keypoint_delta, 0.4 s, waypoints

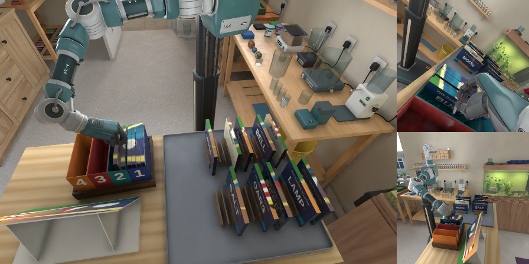R -285 589 458, 10 100 2, 98 -10 20, 10, tips 16 35 124, 24 60 125, 7 60 125, -10 43 56, -22 42 51. Base. Camera 757, 1 76 65, 100 -1 0

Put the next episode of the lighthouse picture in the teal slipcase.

R511487498495500499506499501t500497500i500503500m500503500r499500501l500500500 B500500500
